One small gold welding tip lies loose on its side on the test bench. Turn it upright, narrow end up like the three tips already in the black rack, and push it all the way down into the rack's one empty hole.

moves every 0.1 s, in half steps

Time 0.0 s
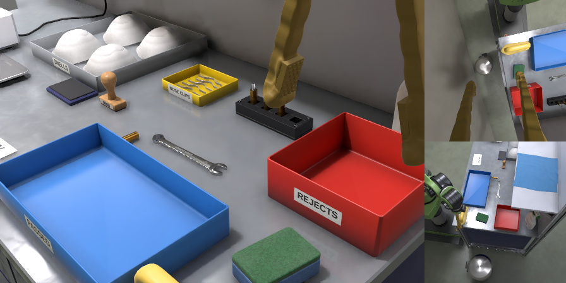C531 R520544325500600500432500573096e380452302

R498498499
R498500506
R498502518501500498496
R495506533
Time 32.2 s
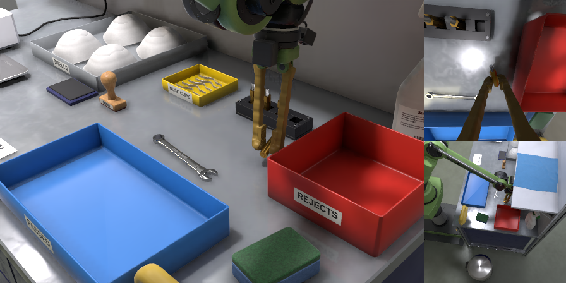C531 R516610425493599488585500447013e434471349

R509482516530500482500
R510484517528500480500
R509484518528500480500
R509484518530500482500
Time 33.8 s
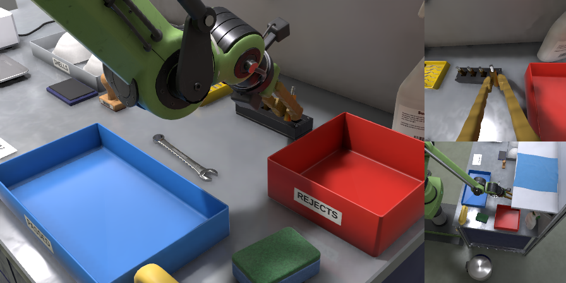C531 R526604444539568562585500447013e427463337

R510500521528500480500
R510500521529500483500
R509502518527498485500
R510502514523498484500
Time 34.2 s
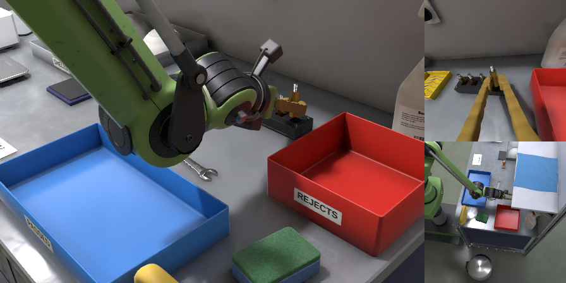C531 R529605448547548574585500447013e435469344

R506502512519500486500
R503500509516500491500
R501498506511500495500
R502498501
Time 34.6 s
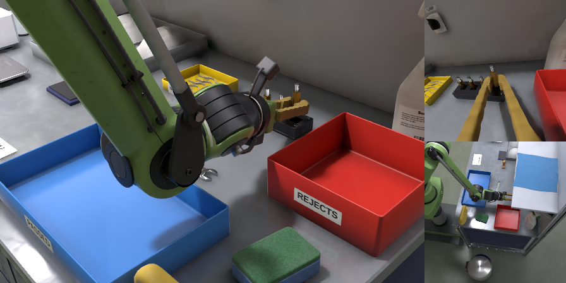C531 R530605450550535579585500447013e440473348

R500498500501500498500
hold
hold
hold
R499500497
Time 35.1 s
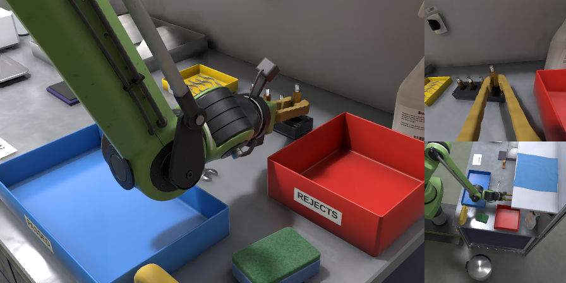C531 R530605450550535579585500447013e441474349

R499502497
R498506499
R498508499
R498508499
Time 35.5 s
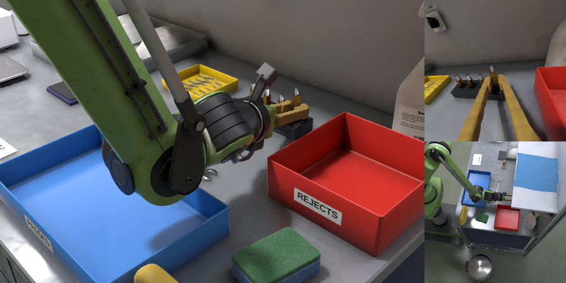C531 R530607450550535579585500447013e442475350

R499506497
R497506498
R498506499
R498504499
